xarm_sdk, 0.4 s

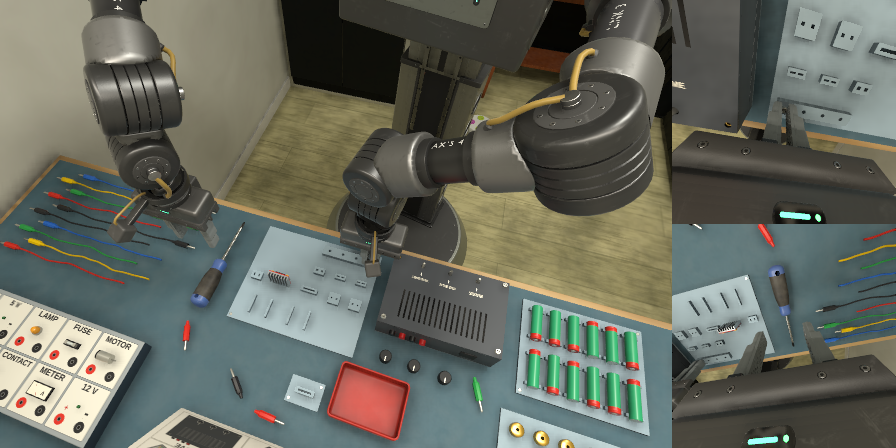R 614 -183 148, 0 0 -100, 20 -98 0, 52. L 451 77 30, 0 0 -100, 20 -98 0, 8. Base. Camera 777 200 719, -45 -28 -85, -50 86 -2
right.set_servo_cartesian([613.8, -182.6, 148.3, -180.0, -0.2, 11.7])
right.set_gripper_position(399)
left.set_servo_cartesian([451.1, 77.1, 29.7, 180.0, -0.2, 11.5])
left.set_gripper_position(61)
base.move(0.0, 0.0, 0.0)

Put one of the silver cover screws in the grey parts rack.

left.set_servo_cartesian([451.1, 77.5, 33.0, 180.0, -0.2, 11.5])
left.set_gripper_position(146)
